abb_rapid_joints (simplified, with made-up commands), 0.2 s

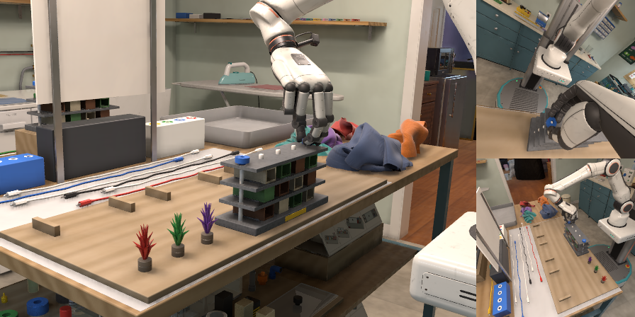R joints 10 28 83 -40 132 146, 522 -67 1011, 0 -2 -100, -91 42 -1, 16, tips 19 47 176, 34 85 178, 9 83 177, -14 61 79, -31 59 72. Torso joints 499. Base. Camera -74 975 1233, 59 -78 -23, -79 -61 3
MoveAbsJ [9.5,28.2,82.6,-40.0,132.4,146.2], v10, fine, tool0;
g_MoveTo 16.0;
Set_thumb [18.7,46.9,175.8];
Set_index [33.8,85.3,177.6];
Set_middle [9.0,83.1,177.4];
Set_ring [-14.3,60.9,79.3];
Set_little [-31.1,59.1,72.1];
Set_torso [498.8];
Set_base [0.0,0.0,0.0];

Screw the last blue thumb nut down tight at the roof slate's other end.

MoveAbsJ [14.3,26.6,85.1,-26.5,125.7,163.6], v300, fine, tool0;
g_MoveTo 1.2;
Set_thumb [19.7,48.9,175.8];
Set_index [33.8,84.3,177.6];
Set_middle [9.0,82.1,177.4];
Set_ring [-14.8,60.8,79.6];
Set_little [-30.5,59.1,72.2];
Set_base [-0.1,0.0,0.0];
